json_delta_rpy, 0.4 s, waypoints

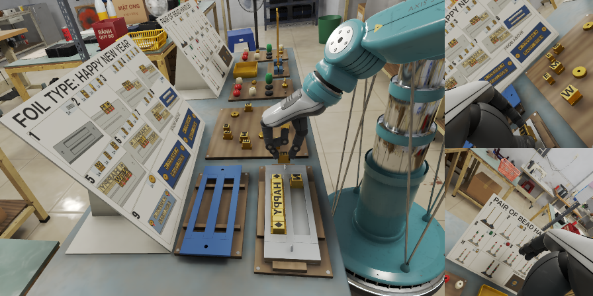R 464 -89 320, 0 0 -100, 100 0 0, 96, tips 15 -12 123, 21 106 124, 4 106 125. L 269 380 48, 0 0 -100, -97 -26 0, 6, tips 15 -31 125, 16 -60 126, 7 -45 65. Base. Camera 170 822 379, 38 -73 -56, -92 -38 -13

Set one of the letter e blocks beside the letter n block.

{"right": {"position": {"x": 0.1, "y": -0.1, "z": 0.0}}, "left": {"position": {"x": -14.2, "y": 20.5, "z": 0.7}, "rotation": {"roll": 0.0, "pitch": 0.0, "yaw": 0.5}, "grip": 0.00, "thumb": {"thumb_x": 0.3, "thumb_y": -7.8, "thumb_z": -1.9}, "index": {"index_x": 1.0, "index_y": 7.1, "index_z": -2.2}, "middle": {"middle_x": 0.0, "middle_y": 0.0, "middle_z": -0.2}}, "base": {"forward": -0.2, "left": -0.1, "turn_left": 0.0}}
